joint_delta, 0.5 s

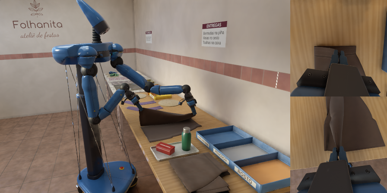R joints -41 -6 142 -4 -104 5, 366 16 169, 45 31 -84, 57 -82 0, 9. L joints -2 49 48 -8 -79 26, 767 219 95, 31 13 -94, 39 -92 0, 8. Torso joints 652. Base. Camera 918 -1448 720, -32 91 -28, 95 32 -4

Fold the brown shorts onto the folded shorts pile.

R499500501499500501497 L500499502500500500499 B500500500
